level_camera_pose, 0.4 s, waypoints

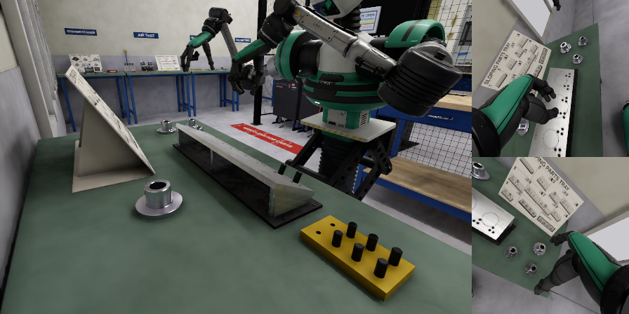R -145 53 1052, 2 100 0, -83 2 -56, 96, tips 15 -12 123, 23 106 124, 6 106 125, -10 40 70, -22 39 62. L 33 95 733, -1 100 0, 93 0 -36, 20, tips 15 -30 125, 24 -64 125, 6 -64 125, -10 -41 66, -21 -39 59. Base. Camera 307, 1 38 92, 100 -1 0
R464513513502600500417502444096t500500500i500500500m500500500r500500500l500500500 L508524433499600500593500464020t500500500i500500500m500500500r500500500l500500500 B500500500

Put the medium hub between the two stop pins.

R460523512502600500417502444074t500516501i501482501m500485500r500500497l500500498 L508524433499600500593501463020
